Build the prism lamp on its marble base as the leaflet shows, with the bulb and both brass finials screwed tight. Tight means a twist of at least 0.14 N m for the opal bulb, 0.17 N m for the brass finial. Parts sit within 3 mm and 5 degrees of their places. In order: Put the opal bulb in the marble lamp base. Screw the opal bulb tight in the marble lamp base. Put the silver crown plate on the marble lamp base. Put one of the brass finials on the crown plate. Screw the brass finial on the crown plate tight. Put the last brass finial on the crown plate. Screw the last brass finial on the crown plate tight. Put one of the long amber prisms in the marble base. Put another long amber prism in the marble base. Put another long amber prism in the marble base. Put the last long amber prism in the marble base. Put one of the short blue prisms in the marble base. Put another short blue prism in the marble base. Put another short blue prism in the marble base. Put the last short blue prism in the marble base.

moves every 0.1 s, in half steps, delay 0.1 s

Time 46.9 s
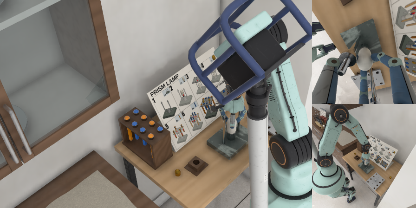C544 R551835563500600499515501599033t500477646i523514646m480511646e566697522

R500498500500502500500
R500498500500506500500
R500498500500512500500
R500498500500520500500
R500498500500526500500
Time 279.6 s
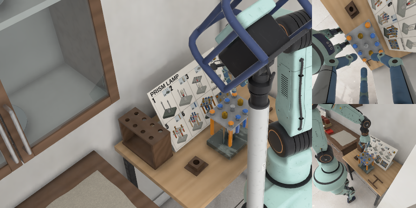C544 R552781561500600500531500595039t500473646i524514646m476514646e579673492

done
